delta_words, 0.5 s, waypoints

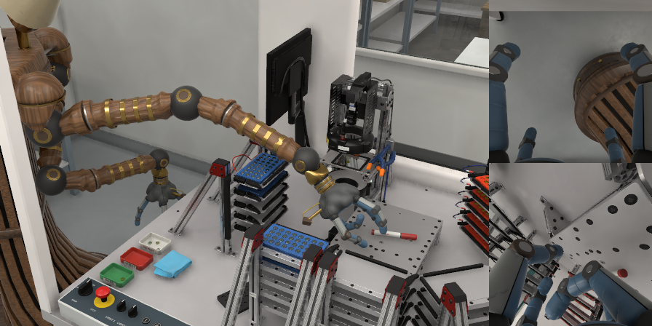R 348 1007 1335, 62 67 -40, 55 0 84, 101, tips 0 -30 179, -26 0 114, 0 90 184, -60 0 179. L -342 1364 1940, 0 100 0, 23 0 -97, 195, tips 0 110 179, 110 0 179, 0 -110 179, -110 0 179. Camera 1950, 0 49 87, 100 1 0

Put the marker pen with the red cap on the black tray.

R close 18t500500500i500500500m500481501r500500500 L right 0 tipaway 0
